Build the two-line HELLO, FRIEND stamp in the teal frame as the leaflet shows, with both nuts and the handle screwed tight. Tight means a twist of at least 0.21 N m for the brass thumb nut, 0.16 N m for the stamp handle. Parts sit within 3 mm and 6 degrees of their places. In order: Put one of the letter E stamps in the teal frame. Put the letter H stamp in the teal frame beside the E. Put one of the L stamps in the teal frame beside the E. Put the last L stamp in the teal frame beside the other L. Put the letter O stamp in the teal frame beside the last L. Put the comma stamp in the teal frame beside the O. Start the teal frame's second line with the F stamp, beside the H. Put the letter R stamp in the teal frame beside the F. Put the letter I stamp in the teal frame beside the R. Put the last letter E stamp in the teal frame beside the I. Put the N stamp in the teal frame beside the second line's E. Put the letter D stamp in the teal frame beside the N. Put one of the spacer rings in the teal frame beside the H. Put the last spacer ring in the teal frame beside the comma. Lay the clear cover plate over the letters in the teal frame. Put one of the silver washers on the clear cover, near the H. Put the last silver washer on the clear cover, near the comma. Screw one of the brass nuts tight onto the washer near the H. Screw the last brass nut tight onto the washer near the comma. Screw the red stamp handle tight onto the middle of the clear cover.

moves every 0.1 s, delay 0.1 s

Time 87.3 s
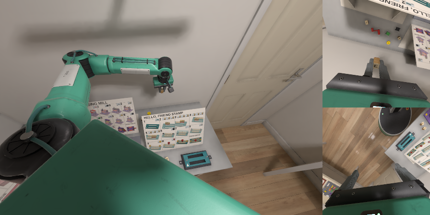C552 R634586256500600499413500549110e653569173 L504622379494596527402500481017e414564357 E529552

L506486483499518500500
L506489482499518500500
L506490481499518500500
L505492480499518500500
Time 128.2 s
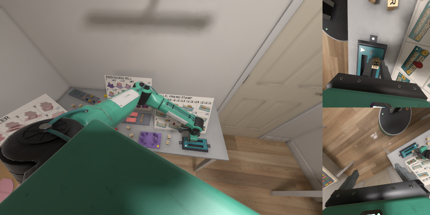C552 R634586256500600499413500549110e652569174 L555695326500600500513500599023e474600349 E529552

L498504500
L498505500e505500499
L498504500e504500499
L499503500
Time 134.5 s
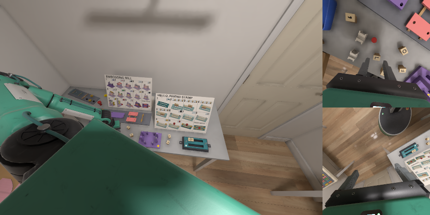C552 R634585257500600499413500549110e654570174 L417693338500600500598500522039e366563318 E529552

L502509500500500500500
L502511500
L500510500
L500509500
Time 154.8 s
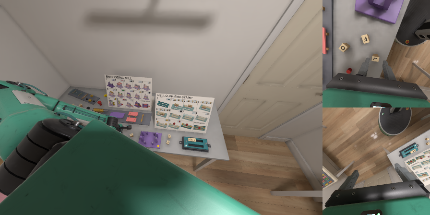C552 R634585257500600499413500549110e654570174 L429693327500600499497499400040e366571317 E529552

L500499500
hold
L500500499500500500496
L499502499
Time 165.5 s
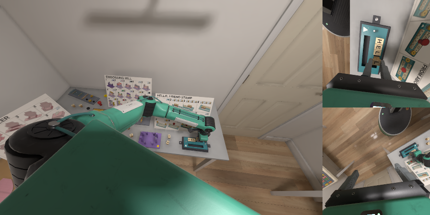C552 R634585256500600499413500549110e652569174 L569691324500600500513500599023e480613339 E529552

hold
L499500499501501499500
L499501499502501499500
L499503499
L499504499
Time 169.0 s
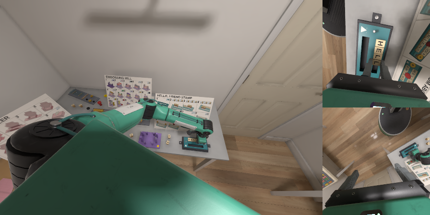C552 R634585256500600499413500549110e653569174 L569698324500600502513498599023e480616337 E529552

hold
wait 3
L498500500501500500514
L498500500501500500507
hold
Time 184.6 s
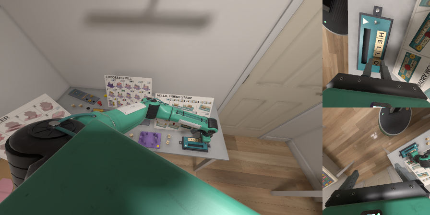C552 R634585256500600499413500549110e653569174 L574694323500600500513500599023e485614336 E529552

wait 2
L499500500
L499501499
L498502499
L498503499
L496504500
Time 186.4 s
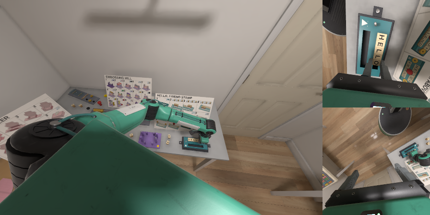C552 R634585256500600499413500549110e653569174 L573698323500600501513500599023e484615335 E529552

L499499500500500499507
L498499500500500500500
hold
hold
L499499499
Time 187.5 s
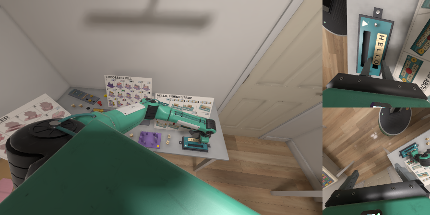C552 R634585256500600499413500549110e652569174 L572695323500600501513499599030e483615336 E529552

L486467503500502500500
L472469505499504500500
L459475506499506500510
L452478507500507500500
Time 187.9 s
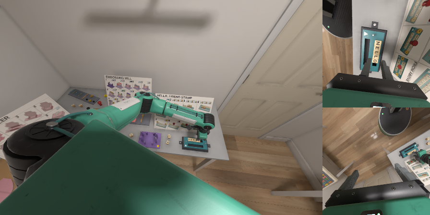C552 R633585256500600499413500549110e652569174 L562682325500600500519500598039e472608345 E529552

L452479506500507500500e458485518
L452480504500507501500
L453480503500507501500
L452481503499507501500
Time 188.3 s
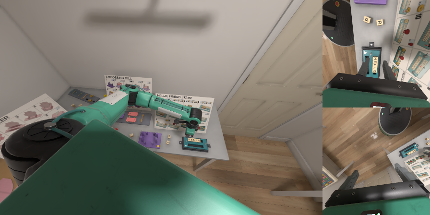C552 R634585256500600499413500549110e653569174 L545674327500600501527499596040e458604351 E529552

L450482505499507500500
L449483506500508500500
L450484505500508500500
L450485506500509501500
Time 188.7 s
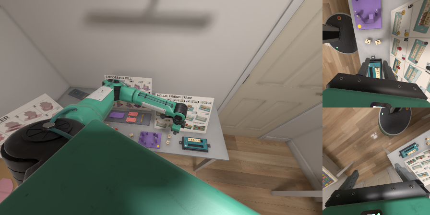C552 R634585256500600499413500549110e653569174 L524666330500600500538499592040e438597354 E529552

L449487508500509501500e451477497
L448490509500510500500e450476493
L449493510500510500500
L450496509500510500500
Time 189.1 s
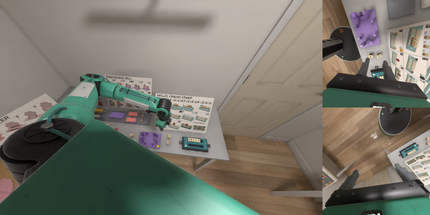C552 R634585256500600499413500549110e653569174 L503662333500600501551499586040e416588352 E529552

L451498509499511501500
L450499509499511501500
L448499510500511500500
L448500509500511500500
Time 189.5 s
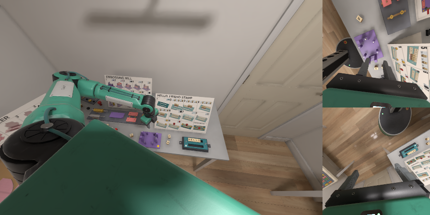C552 R634585256500600499413500549110e653569174 L480661338500600500565500576040e391578342 E529552

L448501509500511500500
L449501510500511500500
L449501512501511500500
L451500512501511500500
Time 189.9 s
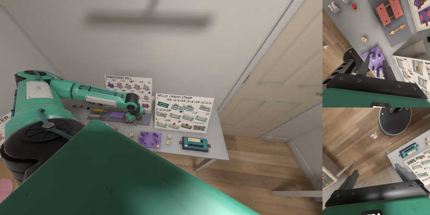C552 R634585256500600499413500549110e653569174 L461661343500600500576500566040e378571332 E529552

L452499511500511500500
L451500510500511500500
L450503510500510500500
L450506509500510501500
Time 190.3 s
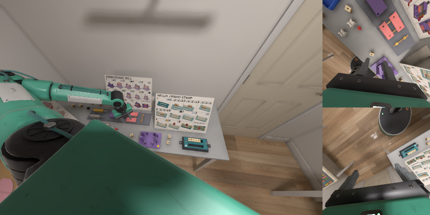C552 R634585257500600499413500549110e653569174 L440662348501600500585499553040e366562319 E529552

L450510509500510501500
L451515509500509500500
L452520510500508500500
L454525510501507500500
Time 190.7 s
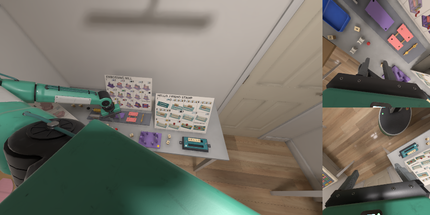C552 R634585257500600499413500549110e653569174 L417669353500600500592500539040e360555309 E529552

L456528509501507500500
L458528507500506500500
L460527507500506500500
L465523506501505500500
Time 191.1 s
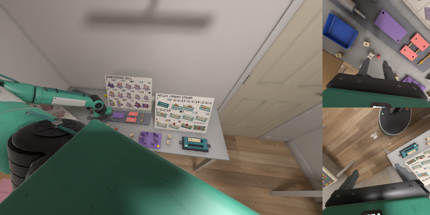C552 R634585257500600499413500549110e654569174 L401680356501600500595500531040e360555309 E529552

L472518506501504501500
L480513504500503501500
L486510503500503500500
L493509501
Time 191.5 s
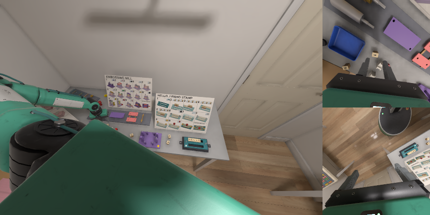C552 R634585257500600499413500549110e654569174 L389688359500600500597500525040e362558312 E529552

L499509499
L502509499
L501509499
L501507499
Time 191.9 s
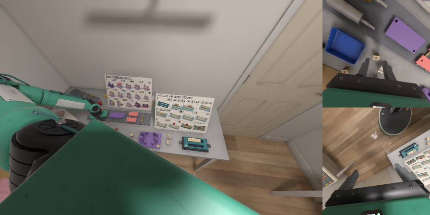C552 R634585257500600499413500549110e654569174 L389691359500600500597500525040e363560313 E529552

L501505499
hold
hold
hold
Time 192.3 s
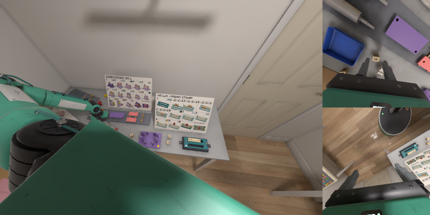C552 R634585257500600499413500549110e654569174 L390694359500600500597500525040e364561315 E529552

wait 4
L501499499
hold
hold
hold
L500502499500500500496
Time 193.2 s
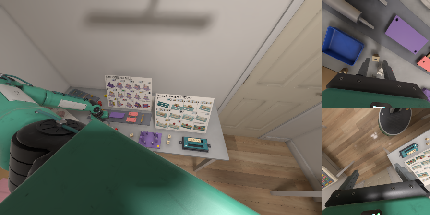C552 R634585257500600499413500549110e654569174 L390693359500600500597500525040e364561315 E529552

L500505498
L499508498
L499510497500499500500
L500511498
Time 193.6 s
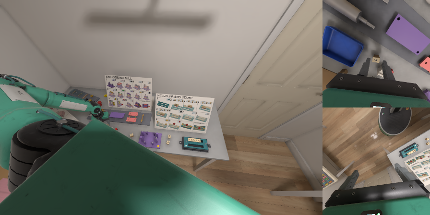C552 R634585257500600499413500549110e654569174 L389696359500600500597500525036e364562316 E529552

L500509498
L499507498
L499505499
hold
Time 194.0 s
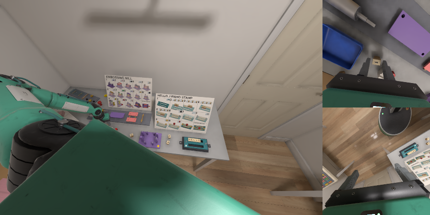C552 R634585257500600499413500549110e654569174 L389700358500600500597500526036e366565318 E529552

hold
hold
L500499499
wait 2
L500498499
L500497500500500500464
hold
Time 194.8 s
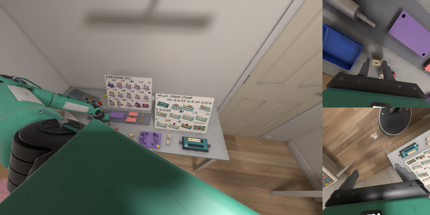C552 R634585257500600499413500549110e654569174 L389700359500600500597500526036e366566318 E529552

L500498500
hold
hold
hold
L500490499
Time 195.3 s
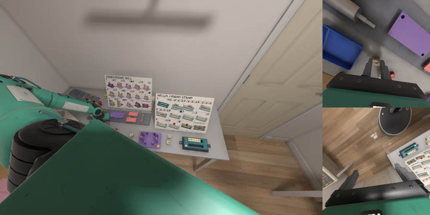C552 R634585257500600499413500549110e654569174 L389700359500600500597500526023e366565318 E529552

L501479499
L503468498
L508462497500499500500
L519461495500497500500
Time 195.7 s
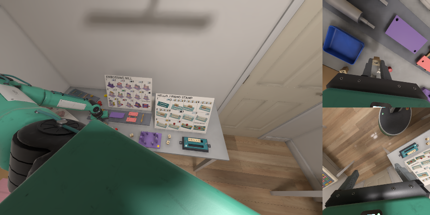C552 R634585256500600499413500549110e654569174 L390690359500600500597500526023e363560314 E529552

L530463492500496500500
L539468491500495500500
L543471491500494500500
L543473490500493500500
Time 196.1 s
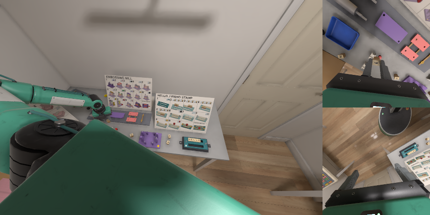C552 R634585257500600499413500549110e654570174 L404676356500600500595500532023e360554309 E529552

L541473488500493500500
L541476489500493499500
L542480491500493499500
L544485491499492500500
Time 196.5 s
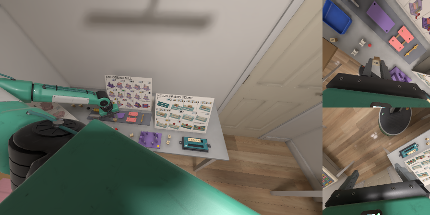C552 R634585257500600499413500549110e654570174 L421665352500600501591499542023e360554309 E529552

L547487490499491500500
L549490490500490500500
L550492490500490500500
L551493489500489500500e523522531
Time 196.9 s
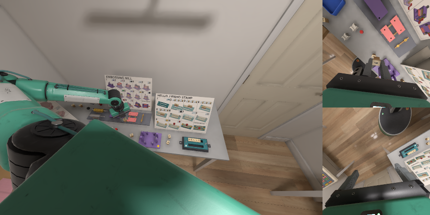C552 R634585257500600499413500549110e653570174 L441660348500600500584500554023e364560316 E529552

L551495488500489500500
L551497488500489499500
L549499487500489499500
L549500487500489500500
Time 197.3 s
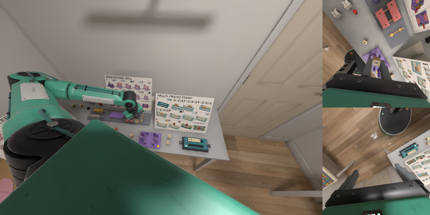C552 R634586256500600499413500549110e653569174 L463659343500600500574500567023e375570329 E529552

L549501486500489500500
L549501486500489500500e543525528
L548499487500489499500e545522526
L549499488500489500500e547522523
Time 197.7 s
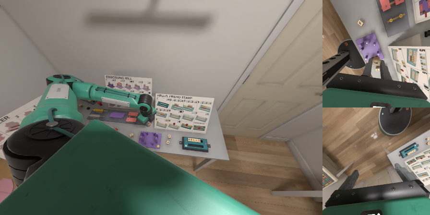C552 R634585256500600499413500549110e653569174 L484659337500600500563500578023e391581341 E529552

L549499489500489500500e550523520
L550500489500490500500
L549501490500490499500
L550503491500490499500
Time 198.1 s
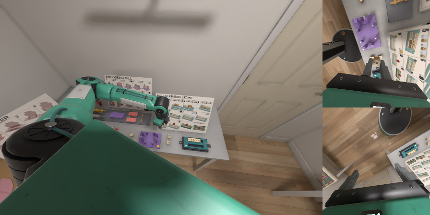C552 R634585256500600499413500549110e653569174 L505659333500600500550500587023e412590350 E529552

L550506492501491500500
L550510492501492500500
L550512492500492499500
L549514493500492499500
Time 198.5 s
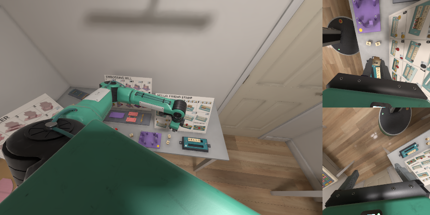C552 R634585256500600499413500549110e653569174 L527663329499600500538500593023e434599352 E529552

L549514495500493499500e551513495
L548514495500493499500e549510493
L546514495501494499500
L546515495501494499500
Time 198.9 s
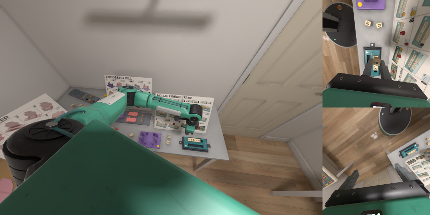C552 R634585256500600499413500549110e653569174 L548669327500600500527500596023e455605350 E529552

L547515495500493499500
L547514494500493499500
L545513494500494500500
L537515495501495500500
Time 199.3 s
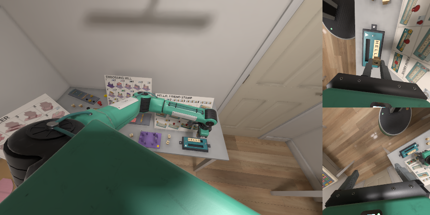C552 R634585256500600499413500549110e653569174 L568676325500600500518500598023e475610343 E529552

L527516495501497499500
L513516496
L503515499500499499500
L498514500
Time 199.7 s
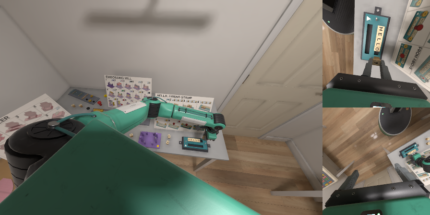C552 R633585256500600499413500549110e652569174 L578683323499600500514500599023e487612336 E529552

L497511499
L498509499
L498508499
L498507500
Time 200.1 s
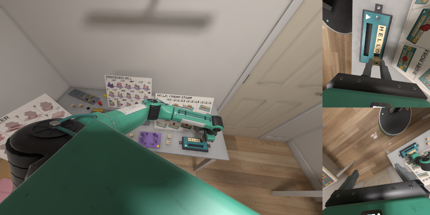C552 R634585256500600499413500549110e653569174 L578688323500600500513500599023e487615335 E529552

L498506500
L499504500
L498502499
hold
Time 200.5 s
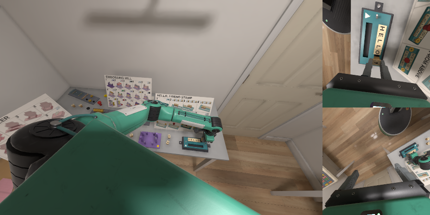C552 R634585256500600499413500549110e652569174 L578690323500600500513500599023e487616334 E529552

hold
L499499500
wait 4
L498499500
hold
hold
hold
L498500499
L497500499e502497501
L497502500
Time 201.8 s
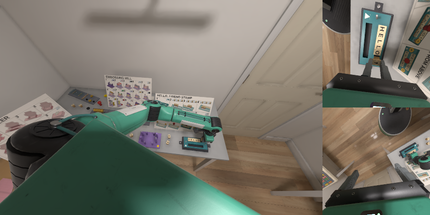C552 R634585256500600499413500549110e652569174 L578691323500600500513500599023e487616334 E529552

L498502500500501499500
L499503500
L499503500
L499502500
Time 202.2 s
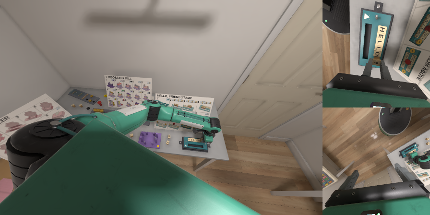C552 R634586256500600499413500549110e652569174 L577692323500600500514500599023e486616334 E529552

L499501500
L499500500
hold
hold
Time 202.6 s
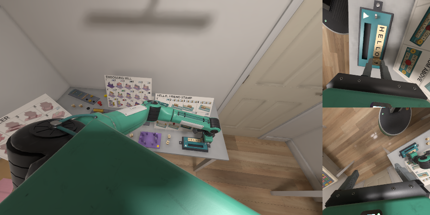C552 R634586256500600499413500549110e652569174 L577693323500600500514500599023e487616333 E529552

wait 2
L498500499
L498500499501499500500
L498501499
L498501499
L498502499
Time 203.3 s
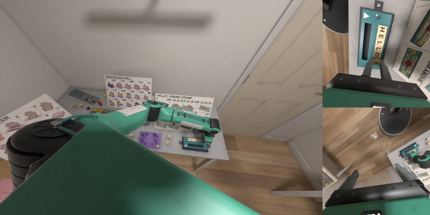C552 R634586256500600499413500549110e652569174 L577694323500600501513499599023e487616333 E529552

L499502500
hold
L499501500
L498500499
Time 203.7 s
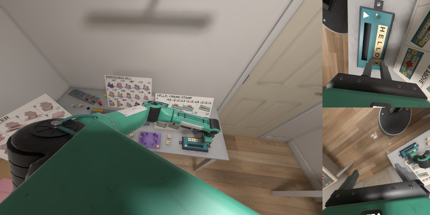C552 R634586256500600499413500549110e652569174 L577695323500600501513499599023e487617333 E529552

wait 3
L499499500
hold
hold
L499500499
L499501499
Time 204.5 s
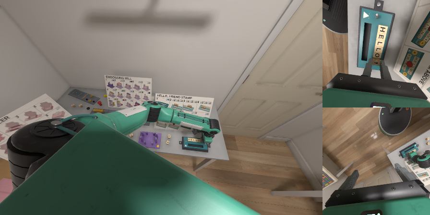C552 R634586256500600499413500549110e652569174 L577695323500600501513499599023e487617333 E529552

L499502499
L499503500
L499504500
L499504500
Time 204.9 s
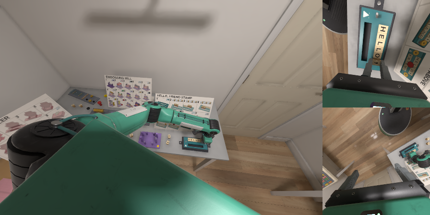C552 R634586256500600499413500549110e652569174 L577696323500600501513499599023e487617332 E529552

L499503499
L499501500
L499501500
L500501500
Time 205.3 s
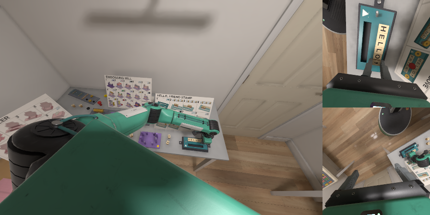C552 R634586256500600499413500549110e652569174 L577698323500600501513499599023e487618332 E529552

hold
hold
hold
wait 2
L499499499500500500514
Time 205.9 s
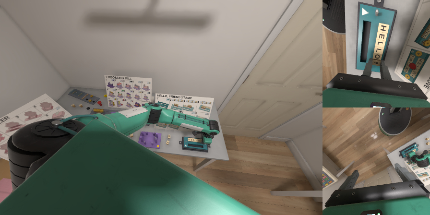C552 R634586256500600499413500549110e652569174 L578698323500600501513499599023e488618331 E529552

L499499499500500500507
hold
hold
hold
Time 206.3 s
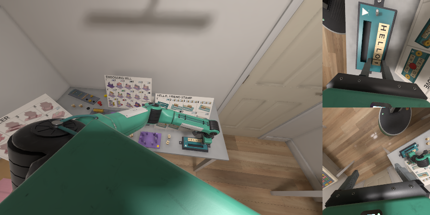C552 R634586256500600499413500549110e652569174 L578698323500600501513499599030e488618331 E529552

hold
L498491500
L496482501
L491472502500498500500
L484468503499494500500
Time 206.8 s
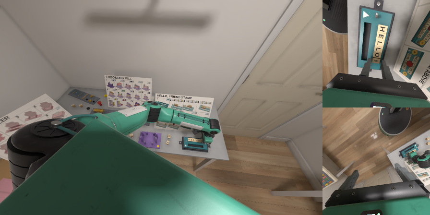C552 R633586256500600499413500549110e652569174 L577694323500600501513499599030e487617333 E529552

L472471503499489500500
L460477504500485501510e464496518
L454481504500483501500
L454482505499482500500
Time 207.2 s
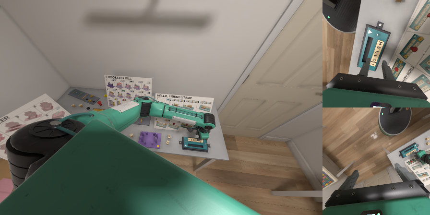C552 R633585256500600499413500549110e652569174 L564682325500600501496499600040e475615340 E529552

L455482505499482500500
L455481505500482501500
L454482504500481501500
L454483504500481500500
